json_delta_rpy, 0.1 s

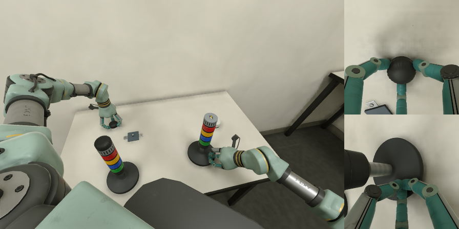R 477 38 775, 19 62 -76, -23 -73 -65, 0, tips 0 -5 146, 6 3 146, -4 3 146. L 427 604 756, 0 0 -100, 68 74 0, 43, tips 0 30 146, 26 -15 146, -24 -14 146. Base. Head 28 45. Camera 94 40 1394, 62 33 -71, 47 -88 0

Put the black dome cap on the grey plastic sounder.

{"right": {"grip": 0.35}, "left": {"position": {"x": 0.0, "y": -0.2, "z": 4.1}, "grip": 0.20}}
